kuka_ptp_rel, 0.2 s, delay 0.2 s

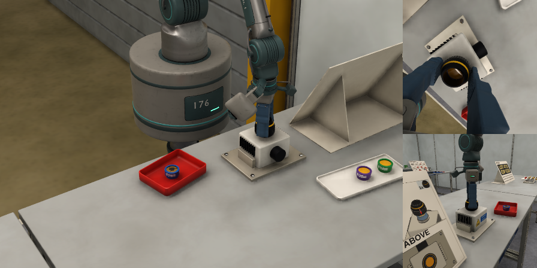R joints 2 31 118 1 30 134, 502 -9 109, 1 1 -100, 69 -73 0, 55. Torso joints 255. Base. Camera 1738 -910 1082, -73 42 -54, 50 86 -1

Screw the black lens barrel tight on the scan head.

PTP_REL {A1 0.26, A2 -0.27, A3 0.58, A4 -0.06, A5 -0.33, A6 7.77}
GRIP(44.9)
